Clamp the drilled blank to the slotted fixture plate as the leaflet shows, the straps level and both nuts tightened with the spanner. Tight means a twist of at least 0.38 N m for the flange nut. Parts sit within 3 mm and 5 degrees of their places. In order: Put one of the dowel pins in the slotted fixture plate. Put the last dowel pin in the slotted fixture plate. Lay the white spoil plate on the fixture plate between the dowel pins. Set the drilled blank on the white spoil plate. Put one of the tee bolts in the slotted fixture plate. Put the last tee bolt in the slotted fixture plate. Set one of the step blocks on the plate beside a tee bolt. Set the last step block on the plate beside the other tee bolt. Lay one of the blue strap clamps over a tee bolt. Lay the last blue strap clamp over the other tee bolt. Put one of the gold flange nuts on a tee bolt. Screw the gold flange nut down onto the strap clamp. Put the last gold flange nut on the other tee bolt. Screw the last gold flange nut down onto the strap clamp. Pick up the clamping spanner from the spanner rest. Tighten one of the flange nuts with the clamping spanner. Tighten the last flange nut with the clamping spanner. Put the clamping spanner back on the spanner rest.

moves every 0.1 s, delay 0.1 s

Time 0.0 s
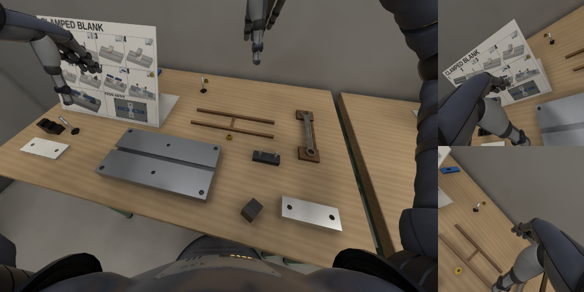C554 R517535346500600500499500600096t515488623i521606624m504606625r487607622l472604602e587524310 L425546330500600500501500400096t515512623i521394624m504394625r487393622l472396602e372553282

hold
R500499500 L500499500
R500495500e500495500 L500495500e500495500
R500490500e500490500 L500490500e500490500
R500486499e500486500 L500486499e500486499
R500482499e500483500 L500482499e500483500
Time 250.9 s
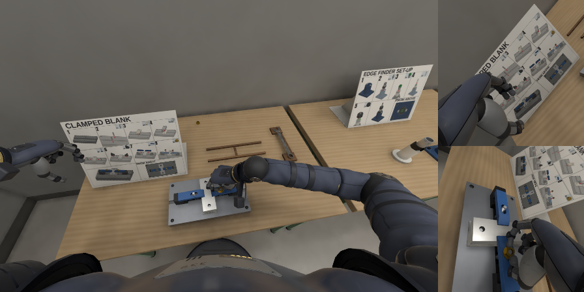C554 R500648309501600496407503536002t510534607i525558609m506544572r490541564l478540558e600597287 L390600307500600500483500401049t515485624i524422625m506421625r490460566l479461560e365555206

Rt505504498
hold
Rt501499499i500501499
Rt499498499i501504499
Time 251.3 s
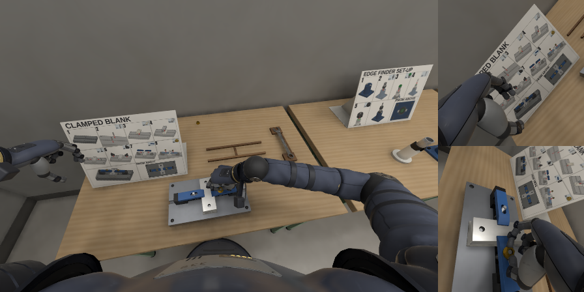C554 R500648309501600496407503536003t511533607i525559608m506544572r490541564l478540558e600597287 L390600307500600500483500401049t515485624i524422625m506421625r490460566l479461560e365555206

Ri502504499
Rt498499500i503502500
R500500500t497500500i503500500
Rt496501500i503498500
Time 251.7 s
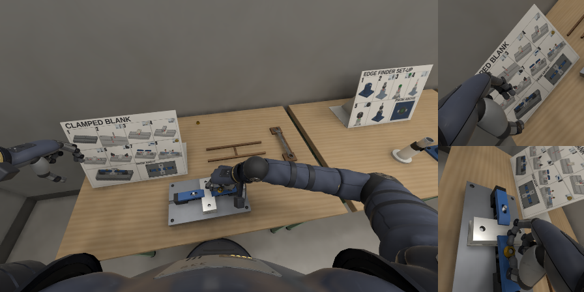C554 R500648309502600496407503536006t509532606i527562608m506544572r490541564l478540558e600597287 L390600307500600500483500401049t515485624i524422625m506421625r490460566l479461560e365555206

hold
Rt500503500i500497500
Rt503505499i497494499
Rt505507499i495493499
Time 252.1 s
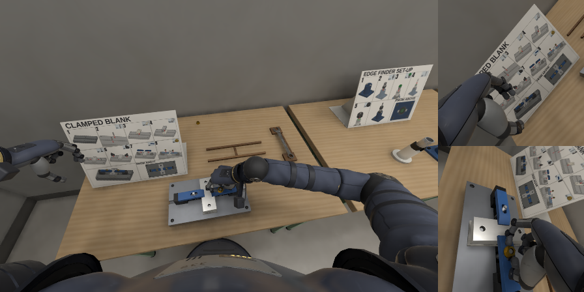C554 R500648309502600496407503536002t507535606i529558607m506544572r490541564l478540558e600597287 L390600307500600500483500401049t515485624i524422625m506421625r490460566l479461560e365555206

Rt505505499
hold
hold
hold
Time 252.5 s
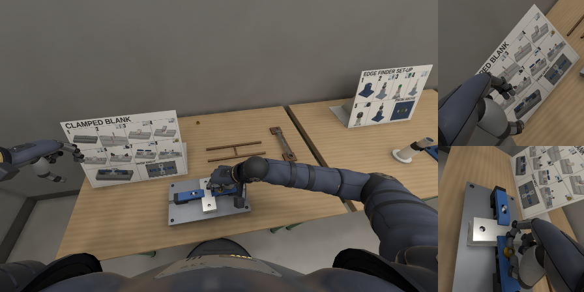C554 R500648309501600496407503536000t509535607i527557609m506544572r490541564l478540558e600597287 L390600307500600500483500401049t515485624i524422625m506421625r490460566l479461560e365555206

Rt504504498
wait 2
Ri497496497
hold
Rt503505498
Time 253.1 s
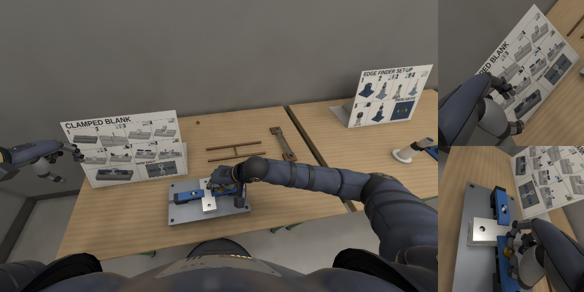C554 R500648309501600496407503536001t509535607i526558608m506544572r490541564l478540558e600597287 L390600307500600500483500401049t515485624i524422625m506421625r490460566l479461560e365555206

Rt500501499i500499498
Rt499498499i503502499
Rt498497500i503503500
Rt501497500i500504500
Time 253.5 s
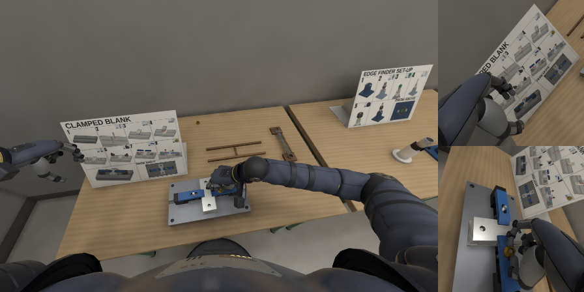C554 R500648309502600496407503536003t509534606i527559607m506544572r490541564l478540558e600597287 L390600307500600500483500401049t515485624i524422625m506421625r490460566l479461560e365555206

Rt505497500i496504500
Rt508498500i492504500
Rt508498500i492502500
Rt499500500i500501500
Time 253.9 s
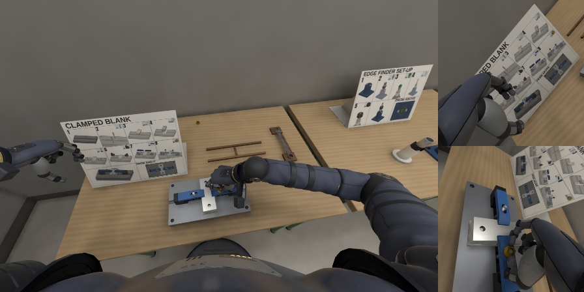C554 R500648309502600496407503536009t515530606i521564608m506544572r490541564l478540558e600597287 L390600307500600500483500401049t515485624i524422625m506421625r490460566l479461560e365555206

Rt501498500i497501500m500499502r500500501l500500501
Rt501498500r500500502
Rt503503500i496497500l501499502
Ri499495500m500500501
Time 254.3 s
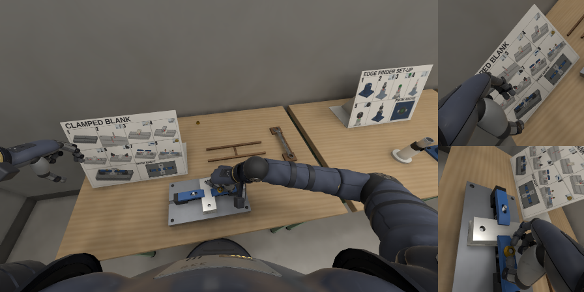C554 R500648309502600496407503536010t516529606i518565608m506543574r490540566l478540559e600597287 L390600307500600500483500401049t515485624i524422625m506421625r490460566l479461560e365555206

Ri500495500
Rt500499500i500499499
Rt501502499i501497498m500500499r500500498l500500498
Rt501504498i501495497m500500497r500500497l500500497
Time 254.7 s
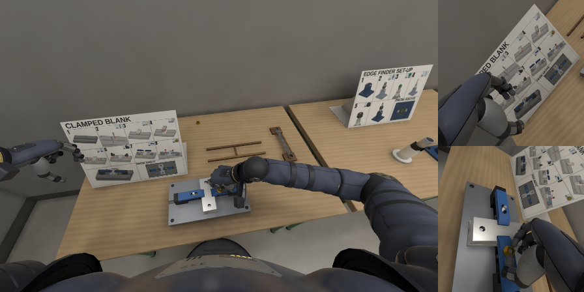C554 R500648309502600496407503536007t517531607i518563608m506543574r490540566l479539560e600597287 L390600307500600500483500401049t515485624i524422625m506421625r490460566l479461560e365555206

Ri501496498l501500497
Rm500500497r500500497l501500497
Rt500501500i500498500m500500497r500500497
Rm500500497l500500498
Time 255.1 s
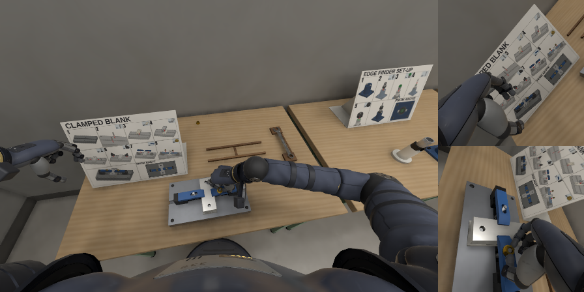C554 R500648309502600496407503536005t517532606i518562607m506543570r490540562l479539556e600597287 L390600307500600500483500401049t515485624i524422625m506421625r490460566l479461560e365555206

Rm500500497r500501498l500501499
hold
hold
R501500500
hold
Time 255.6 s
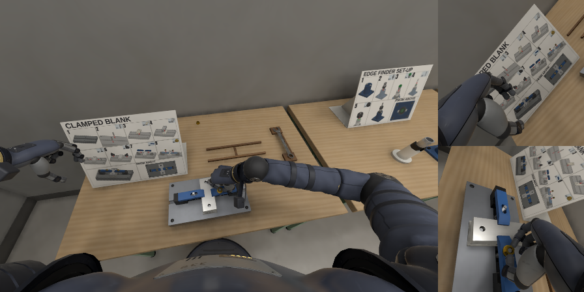C554 R500648309502600496407503536005t517532606i518561608m506543567r491541560l479540555e600597287 L390600307500600500483500401049t515485624i524422625m506421625r490460566l479461560e365555206

hold
R501501500t501505498i501495498m500500501
Rt500501499i500501499m500500502r500500502l500500501
Rt500497500i500505500m500500503r500500503l500500502
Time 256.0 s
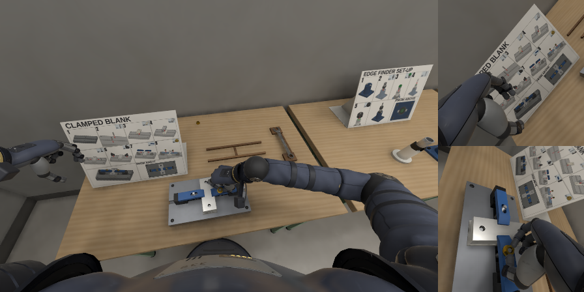C554 R500648309501600496407503536005t518532606i518561608m506543568r491541560l479540555e600597287 L390600307500600500483500401049t515485624i524422625m506421625r490460566l479461560e365555206

Rt498497500i503505500m500500503l500500503
Rt494498500i507502500m500500503r500500502
Rt490501500i510498500r500500502l501500502
Rt489503500i509496500m500500502
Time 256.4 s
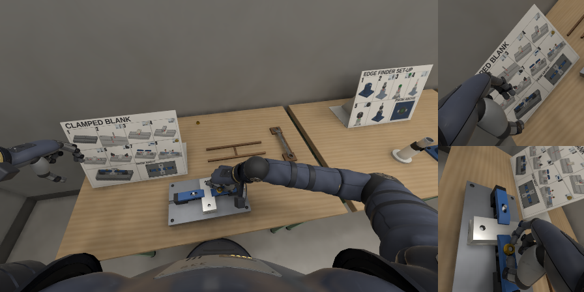C554 R500648309502600496407503536009t512530606i525565608m506543572r491541564l479540558e600597287 L390600307500600500483500401049t515485624i524422625m506421625r490460566l479461560e365555206

Rt494504500i505495500r500500502l500500502
Rt500506500i500494500
Rt504507499i496492498m500501501
Rt505507499i495492498r500500501
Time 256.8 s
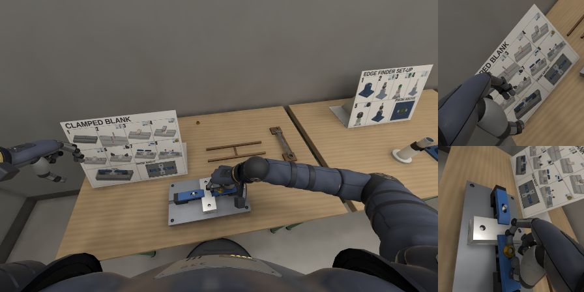C554 R500648309502600496407503536001t507535606i529559608m506543573r491541566l479540560e600597287 L390600307500600500483500401049t515485624i524422625m506421625r490460566l479461560e365555206

Rt505504499i496495498
Ri496495497m500500501
Rt506503498i495496497
Rt507504498i495496497
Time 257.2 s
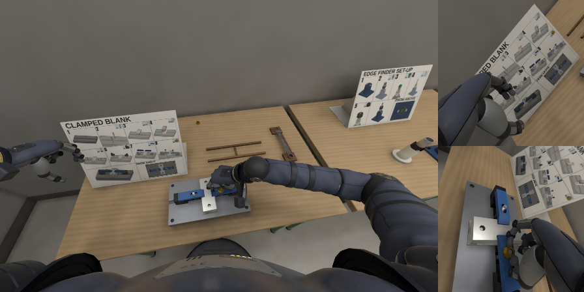C554 R500648309501600496407503536002t508535607i526559609m506544574r491541567l479540560e600597287 L390600307500600500483500401049t515485624i524422625m506421625r490460566l479461560e365555206

Rt508504498i495496497l501500501
Rt508504497i495495496r500500501
Rt508505497i496495497
Rt507505497
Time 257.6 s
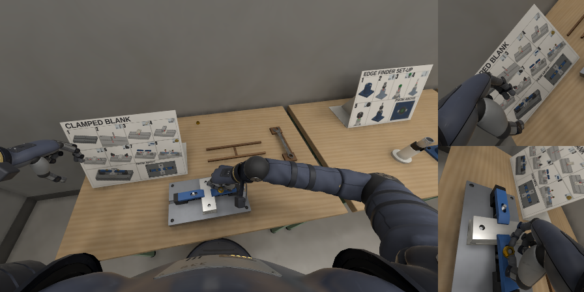C554 R500648310501600496407503536004t514533607i519562609m506544574r491541567l480540561e600597287 L390600307500600500483500401049t515485624i524422625m506421625r490460566l479461560e365555206

hold
Rt504498500i499502500
Rt504497500i499505500
Rt502497499
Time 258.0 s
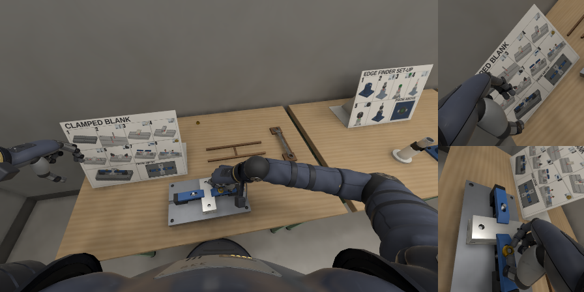C554 R500648310502600496407503536006t517532606i518562608m506544574r491541567l480540561e600596287 L390600307500600500483500401049t515485624i524422625m506421625r490460566l479461560e365555206

Rt496498500i504503500
Rt491500500i509499500
Rt488502500i511496499
Rt491504500i508495499
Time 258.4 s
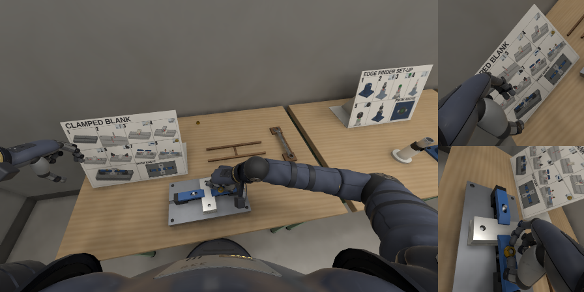C554 R500648309502600496407503536009t510530606i526565608m506544574r491541567l480540561e600597287 L390600307500600500483500401049t515485624i524422625m506421625r490460566l479461560e365555206

Rt497505500i502494499
Rt503507499i498493498
Rt505508498i495492498
Rt505505498
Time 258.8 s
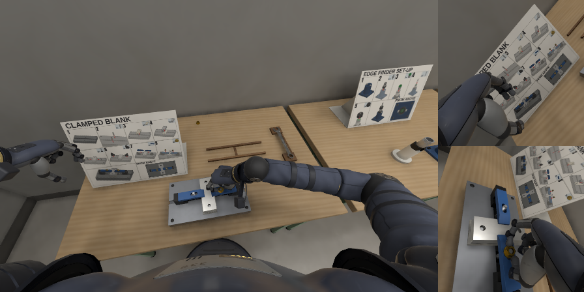C554 R500648309502600496407503536001t507536606i528558607m506544574r491541567l480540561e600597287 L390600307500600500483500401049t515485624i524422625m506421625r490460566l479461560e365555206

Rt505503499
Ri497496498
Rt506503498i496497497
Rt507504498i495497498
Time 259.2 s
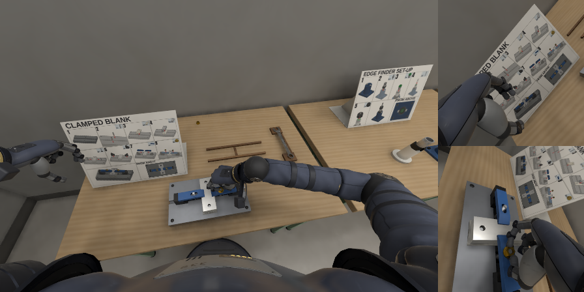C554 R500648309501600496407503536001t510535607i525559608m506544574r491541567l480540561e600597287 L390600307500600500483500401049t515485624i524422625m506421625r490460566l479461560e365555206

Rt508504498i495497498
Rt508504498i496496498
Rt507504497
Rt506505497i499495498
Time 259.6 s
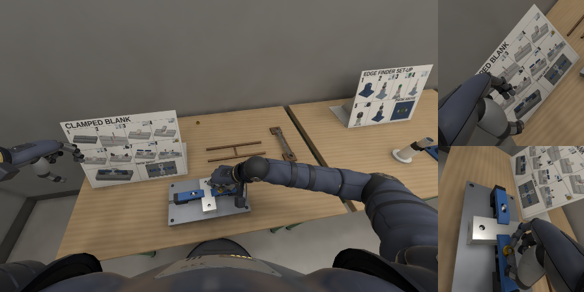C554 R500648309501600496407503536004t516533607i519561608m506544574r491541567l480540561e600597287 L390600307500600500483500401049t515485624i524422625m506421625r490460566l479461560e365555206

Rt503498500i498502500
Rt502497500i498505500
Rt502497500i499506500
Rt497498499i502504500
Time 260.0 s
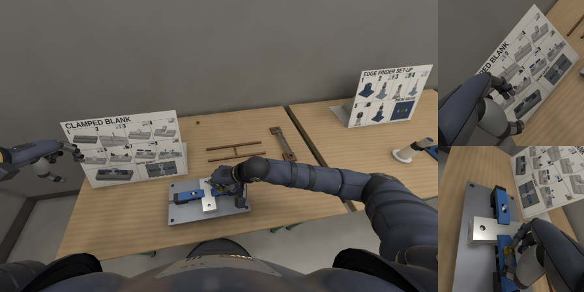C554 R500648309501600496407503536009t519530606i518564608m506544574r491541567l480540561e600597287 L390600307500600500483500401049t515485624i524422625m506421625r490460566l479461560e365555206

Rt492500500i507500500
Rt488502500i511497500
Rt489503500i510495500
Rt495504500i505495500
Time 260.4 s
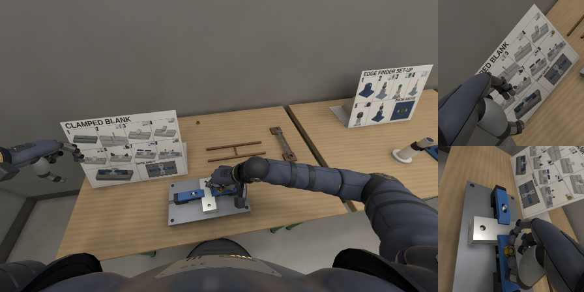C554 R500648309502600496407503536008t509531606i527564608m506544574r491541567l480540561e600597287 L390600307500600500483500401049t515485624i524422625m506421625r490460566l479461560e365555206

Rt501506499i499493498
Rt504508499i495492498
Rt505506499
Rt505504499i496495498
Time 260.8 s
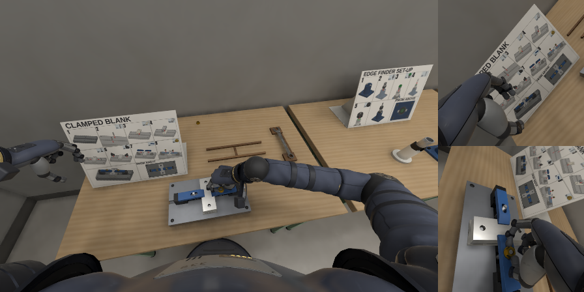C554 R500648309501600496407503536001t507536606i528559608m506544574r491541567l480540561e600597287 L390600307500600500483500401049t515485624i524422625m506421625r490460566l479461560e365555206

Rt506504498i496495497
Rt507504498i496495497
Rt508504498i495496497
Rt508504498i495496497
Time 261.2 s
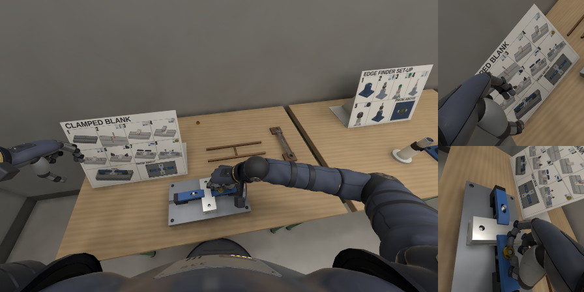C554 R500648310501600496407503536002t509535607i525560609m506544574r491541567l480540561e600597287 L390600307500600500483500401049t515485624i524422625m506421625r490460566l479461560e365555206

Rt509504497i495496497
Rt509504497i496495497
hold
Rt506498500i499502501
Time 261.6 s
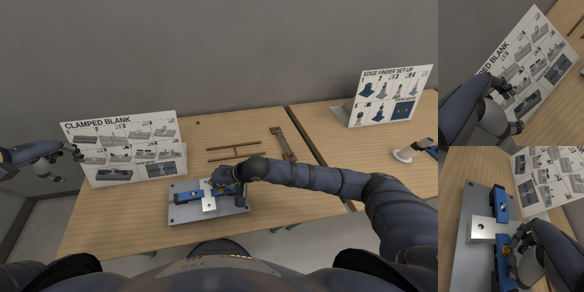C554 R500648310502600497407503536002t514534606i518559607m506544574r491541567l480540561e600596287 L390600307500600500483500401049t515485624i524422625m506421625r490460566l479461560e365555206

Rt505497500i499505501
Rt505496500i499508501
Rt502497499i500506500
Rt495499499i505503500
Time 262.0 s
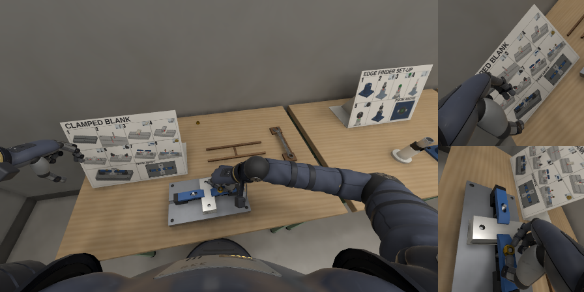C554 R500648309501600496407503536009t518530606i518564608m506544574r491541567l480540561e600597287 L390600307500600500483500401049t515485624i524422625m506421625r490460566l479461560e365555206

Rt489501500i509498500
Rt488503500i511496500
Rt492504500i507495500
Rt498505500i501494499
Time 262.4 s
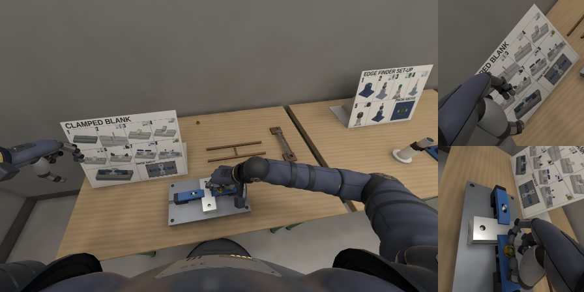C554 R500648309502600496407503536006t506532606i529562608m506544574r491541567l480540561e600597287 L390600307500600500483500401049t515485624i524422625m506421625r490460566l479461560e365555206

Rt504507499i497492498
Rt505508499i495492498
Rt505505499
Rt505504499i496496499
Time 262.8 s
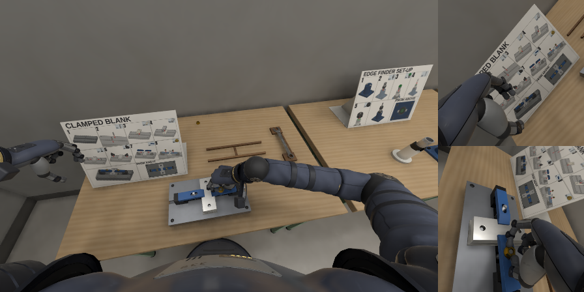C554 R500648309501600496407503536000t507536606i527558608m506544574r491541567l480540561e600597287 L390600307500600500483500401049t515485624i524422625m506421625r490460566l479461560e365555206

Rt506503498i496496498
Rt507503498
Rt508503497i496496497
Rt508504497i496496497
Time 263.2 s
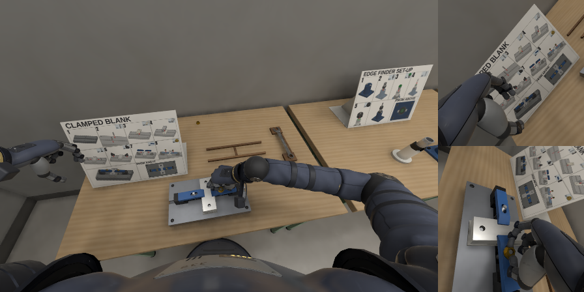C554 R500648309501600496407503536003t511534607i524559608m506544574r491541567l480540561e600597287 L390600307500600500483500401049t515485624i524422625m506421625r490460566l479461560e365555206

Rt507505497i495496497
Rt507505497
hold
Rt503498499i499502500
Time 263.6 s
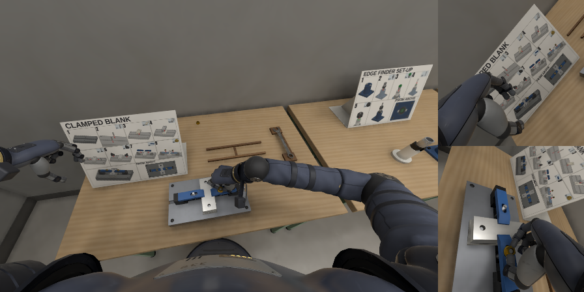C554 R500648309501600496407503536004t517533607i518561608m506544574r491541567l480540561e600597287 L390600307500600500483500401049t515485624i524422625m506421625r490460566l479461560e365555206

Rt502497499i499505500
Rt500497499
Rt496498500i503504500
Rt491500500i508500500
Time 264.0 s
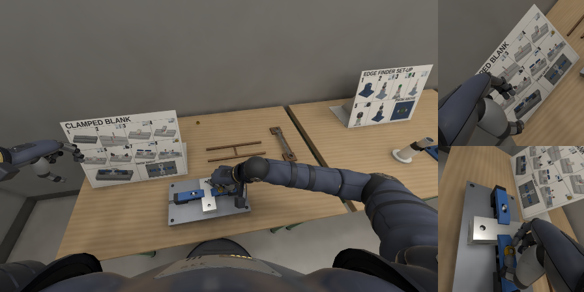C554 R500648309501600496407503536010t518530606i518566608m506544574r491541567l480540561e600597287 L390600307500600500483500401049t515485624i524422625m506421625r490460566l479461560e365555206

Rt488502501i511497500
Rt490503500i509495500
Rt496505500i504494499
Rt501507499i498493499
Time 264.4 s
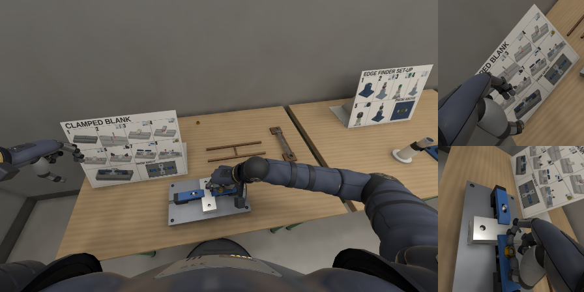C554 R500648309502600496407503536006t506532606i529562608m506544574r491541567l480540561e600597287 L390600307500600500483500401049t515485624i524422625m506421625r490460566l479461560e365555206

Rt505508499i495492498
Rt506505499
hold
Rt506503498i496496497
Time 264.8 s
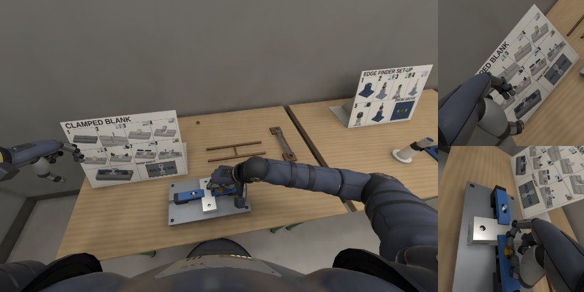C554 R500648309501600496407503536000t507536607i527558608m506544574r491541567l480540561e600597287 L390600307500600500483500401049t515485624i524422625m506421625r490460566l479461560e365555206

Rt507503498
Rt508503498i495496497
Rt508504497i495496497
Rt509504497i495496497
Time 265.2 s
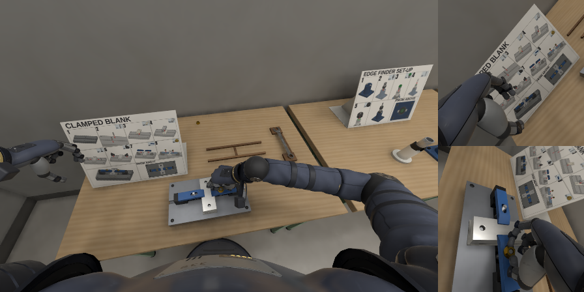C554 R500648309502600496407503536003t511534607i523561608m506544574r491541567l480540561e600597287 L390600307500600500483500401049t515485624i524422625m506421625r490460566l479461560e365555206

Ri496495497
Rt508505497
Rt506498499i499501500
Rt505497500i499505501
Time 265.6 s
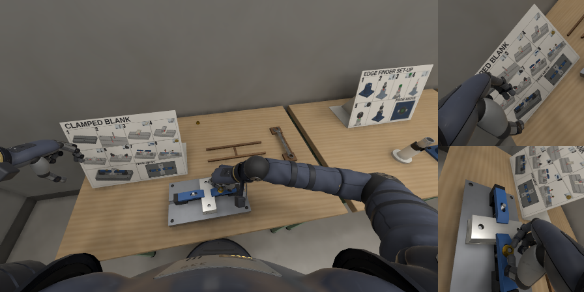C554 R500648310502600496407503536004t515533606i518560607m506544574r491541567l480540561e600596287 L390600307500600500483500401049t515485624i524422625m506421625r490460566l479461560e365555206

Rt504496500i499506501
Rt499498500i501505500
Rt493499500i506501500
Rt488502500i510498500
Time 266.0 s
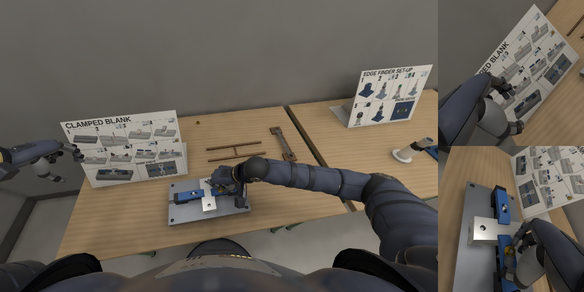C554 R500648309502600496407503536010t518530606i518566608m506544574r491541567l480540561e601597287 L390600307500600500483500401049t515485624i524422625m506421625r490460566l479461560e365555206

Rt488503500i511495500
Rt493504500i506495500
Rt500506499i500493499
Rt505508499i496492498
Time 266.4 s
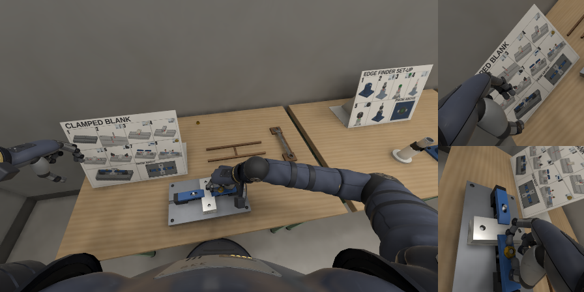C554 R500648309502600496407503536003t505534606i529560608m506544574r491541567l480540561e600597287 L390600307500600500483500401049t515485624i524422625m506421625r490460566l479461560e365555206

Rt505508498i495493497
Rt505504499i496495498
Rt506504498i496495497
Rt507503498i496495497
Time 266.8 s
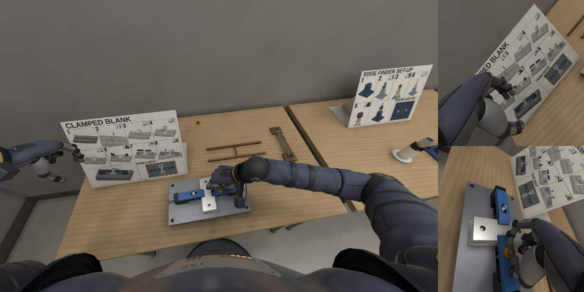C554 R500648309501600496407503536001t508536607i527559609m506544574r491541567l480540561e600597287 L390600307500600500483500401049t515485624i524422625m506421625r490460566l479461560e365555206

Rt507503498i495495497
Rt508503498i495495497
Rt509504497i495495496
Ri496494496
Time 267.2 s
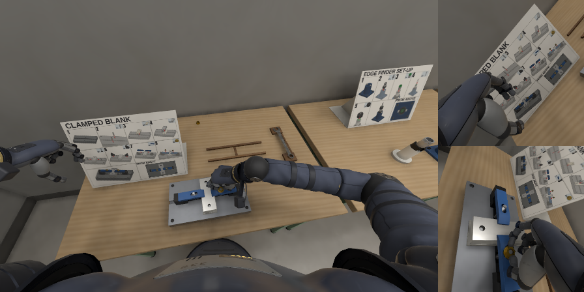C554 R500648309502600496407503536004t511534607i522562609m506544574r491541567l480540561e600597287 L390600307500600500483500401049t515485624i524422625m506421625r490460566l479461560e365555206

Rt508505497
Rt507505497i499493497
Rt504502498i499496497
Rt504499499i499501499
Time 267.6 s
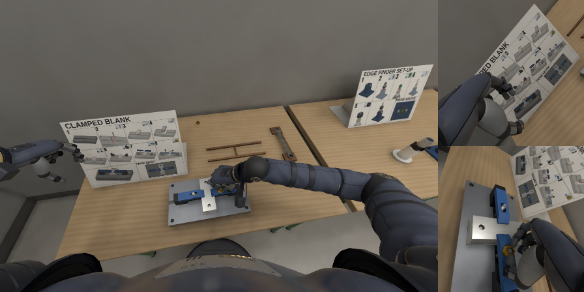C554 R500648309502600496407503536005t516532606i518562609m506544574r491541567l480540561e600597287 L390600307500600500483500401049t515485624i524422625m506421625r490460566l479461560e365555206

Rt503497499i499504499
Rt502497500
R499499499
hold
